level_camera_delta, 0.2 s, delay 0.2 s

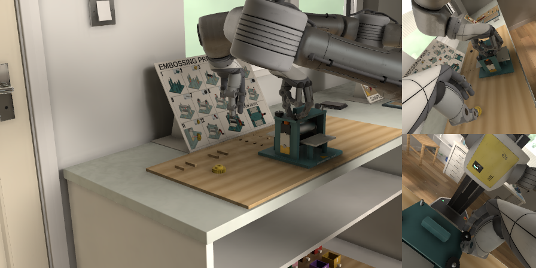R 247 366 1386, -1 100 0, 75 0 -66, 19, tips 15 32 134, 26 67 135, 7 67 136, -11 44 71. L 74 323 1268, 0 100 0, -27 0 -96, 29, tips 15 -28 134, 25 -73 136, 7 -73 135, -11 -44 72. Base. Camera 1281, -1 29 96, 100 3 0

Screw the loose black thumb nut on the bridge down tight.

R501500500500520500481t503526490i498489496m499488494r500500497 L500500500500500500499t500500500m500500500r500500500 B500500500
